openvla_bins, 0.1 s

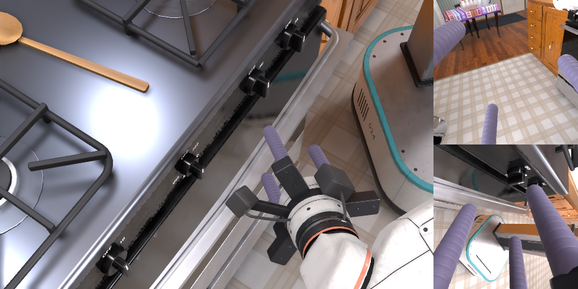R 88 14 812, -18 -53 83, -50 -68 -54, 66. L 744 6 629, -77 60 -21, -64 -70 32, 116. Camera 1622, -3 -47 -88

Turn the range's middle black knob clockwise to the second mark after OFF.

125 131 130 135 120 119 145 128 128 128 128 128 128 255
